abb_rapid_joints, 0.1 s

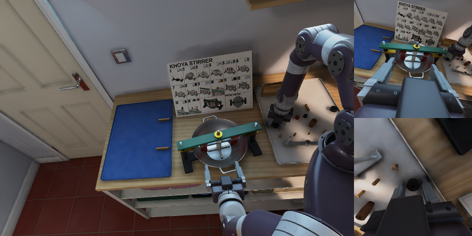R joints 70 51 48 79 0 2 -151, 170 -486 20, 0 1 -100, 99 -16 0, 46. L joints -26 13 85 69 -50 -58 11, 381 -131 228, 29 -87 -40, -95 -32 0, 94. Torso joints 912. Base. Camera 339 147 937, 29 -52 -80, -95 -26 -18
T_ROB_R: MoveAbsJ [69.7,51.3,48.2,79.1,0.1,1.6,-150.7], vmax, fine, tool0;
T_ROB_R: g_MoveTo 45.7;
T_ROB_L: MoveAbsJ [-26.0,13.2,84.8,69.1,-50.5,-58.0,10.7], vmax, fine, tool0;
T_ROB_L: g_MoveTo 94.0;
Set_torso [911.9];
Set_base [0.0,0.0,0.0];

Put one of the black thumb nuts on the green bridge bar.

T_ROB_R: MoveAbsJ [69.9,50.3,50.2,77.8,4.1,1.6,-154.9], vmax, fine, tool0;
T_ROB_R: g_MoveTo 5.7;
Set_base [0.1,0.0,0.0];
